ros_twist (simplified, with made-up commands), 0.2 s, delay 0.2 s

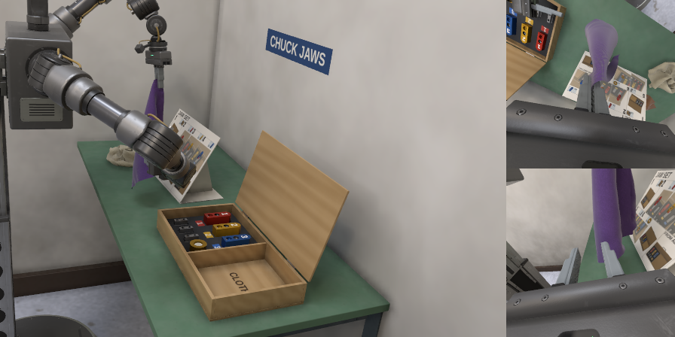R 400 -122 232, -19 97 -14, 98 19 0, 35. L 456 50 458, 8 -12 -99, -25 96 -14, 2. Base. Camera -34 -1774 880, 42 84 -35, 91 -40 12

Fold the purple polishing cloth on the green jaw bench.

right_twist: {linear: {x: 0.000, y: 0.000, z: 0.000}, angular: {x: 0.00, y: 0.00, z: 0.00}}
right_gripper: {position: 0.035}
left_twist: {linear: {x: 0.000, y: 0.000, z: 0.000}, angular: {x: 0.00, y: 0.00, z: 0.00}}
left_gripper: {position: 0.000}
cmd_vel: {linear: {x: 0.000, y: 0.000}, angular: {z: 0.00}}
